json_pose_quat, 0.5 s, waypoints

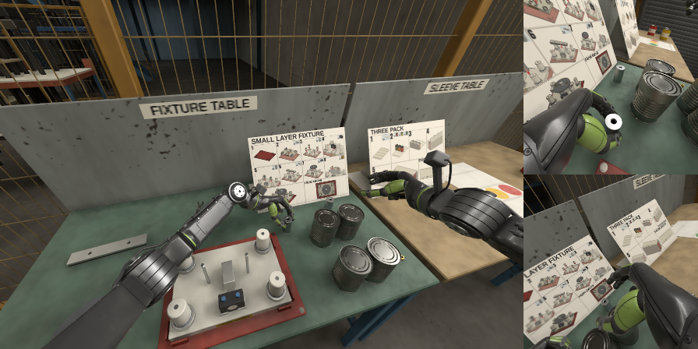R 519 -305 240, 56 60 -57, 74 -68 1, 60, tips 15 9 124, 24 85 125, 6 84 125, -10 40 66, -21 39 60. L 554 -95 46, -41 -56 -71, -81 58 1, 25, tips 15 -25 124, 23 -64 125, 7 -66 125, -10 -40 62, -21 -40 56. Base. Camera 110 -3 584, 80 0 -60, 0 -100 0
{"right": {"position": [0.519, -0.305, 0.240], "rotation": [0.183, -0.812, -0.358, -0.424], "gripper": 0.060, "thumb": [0.015, 0.009, 0.124], "index": [0.024, 0.085, 0.125], "middle": [0.006, 0.084, 0.125], "ring": [-0.010, 0.040, 0.066], "little": [-0.021, 0.039, 0.060]}, "left": {"position": [0.554, -0.095, 0.046], "rotation": [0.339, 0.425, -0.822, 0.168], "gripper": 0.025, "thumb": [0.015, -0.025, 0.124], "index": [0.023, -0.064, 0.125], "middle": [0.007, -0.066, 0.125], "ring": [-0.010, -0.040, 0.062], "little": [-0.021, -0.040, 0.056]}, "base": [0.000, 0.000, 0.000]}

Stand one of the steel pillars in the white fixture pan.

{"right": {"rotation": [0.183, -0.811, -0.358, -0.424], "gripper": 0.061, "middle": [0.006, 0.085, 0.125]}, "left": {"position": [0.554, -0.094, 0.079], "gripper": 0.010, "thumb": [0.016, -0.040, 0.120], "index": [0.023, -0.057, 0.123], "middle": [0.006, -0.058, 0.123], "ring": [-0.010, -0.041, 0.058], "little": [-0.021, -0.041, 0.052]}}
